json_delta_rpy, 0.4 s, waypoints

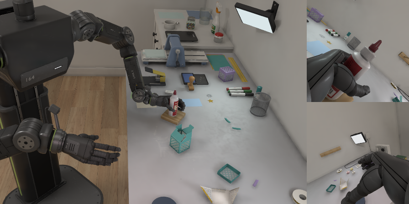R 549 -96 1078, 16 87 -46, 98 -9 16, 81, tips 13 -10 103, 18 89 104, 3 89 105, -11 90 102, -24 88 86. L 405 484 826, 97 -23 -9, -23 -97 -2, 49, tips 13 -9 104, 18 -70 106, 3 -70 105, -11 -71 102, -23 -72 92. Camera 1042 -528 1685, -50 65 -57, 76 64 6

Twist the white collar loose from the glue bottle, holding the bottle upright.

{"right": {"position": {"x": -0.2, "y": -0.1, "z": 0.0}, "rotation": {"roll": 0.0, "pitch": -0.1, "yaw": 0.0}, "middle": {"middle_x": 0.0, "middle_y": -5.0, "middle_z": 0.5}, "ring": {"ring_x": 0.0, "ring_y": -2.5, "ring_z": 0.5}}, "left": {"position": {"x": 6.1, "y": -2.3, "z": -2.0}, "rotation": {"roll": 0.3, "pitch": 1.6, "yaw": -1.3}, "thumb": {"thumb_x": 0.0, "thumb_y": -0.2, "thumb_z": 0.0}, "index": {"index_x": 0.0, "index_y": -0.2, "index_z": 0.0}, "middle": {"middle_x": 0.0, "middle_y": -0.2, "middle_z": 0.0}, "ring": {"ring_x": 0.0, "ring_y": -0.2, "ring_z": 0.0}, "little": {"little_x": 0.0, "little_y": -0.6, "little_z": -0.1}}}
